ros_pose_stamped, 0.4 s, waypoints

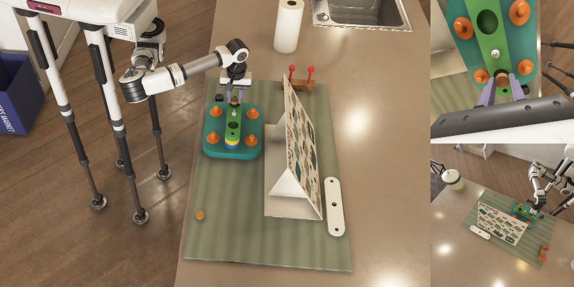R 629 -106 134, 0 0 -100, -97 -25 0, 29. Base. Camera 929 -1231 1226, -21 62 -76, 95 33 1
pose: {position: {x: 0.6289, y: -0.1063, z: 0.1339}, orientation: {x: 0.791, y: -0.611, z: 0.000, w: 0.000}}
gripper: {position: 0.0289}
base: {forward: 0.0000, left: 0.0000, turn_left: 0.000}

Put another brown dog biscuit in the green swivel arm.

pose: {position: {x: 0.6312, y: -0.1052, z: 0.1226}, orientation: {x: 0.791, y: -0.611, z: 0.001, w: 0.001}}
gripper: {position: 0.0262}
base: {forward: -0.0001, left: 0.0000, turn_left: 0.000}
